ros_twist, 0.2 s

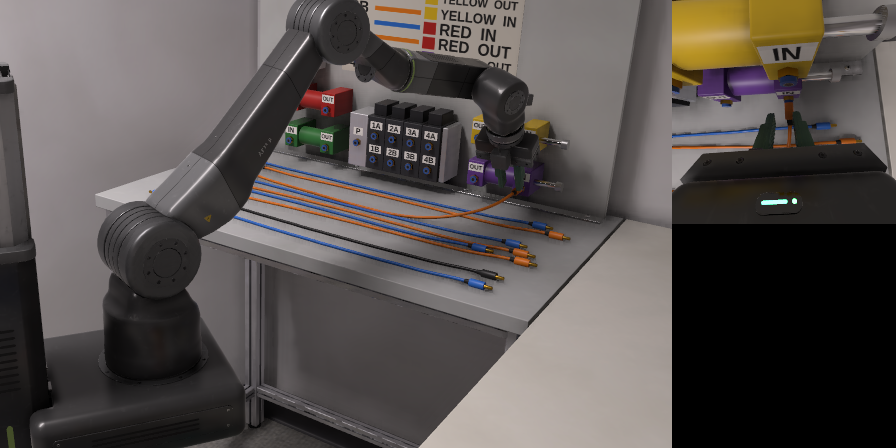R 807 149 79, 41 29 -86, 57 -82 0, 24. Base. Camera -150 -1106 565, 39 85 -36, 91 -41 4

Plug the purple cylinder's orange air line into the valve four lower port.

twist: {linear: {x: -0.156, y: 0.081, z: 0.088}, angular: {x: 0.00, y: 0.01, z: 0.41}}
gripper: {position: 0.024}
cmd_vel: {linear: {x: 0.000, y: 0.000}, angular: {z: 0.00}}
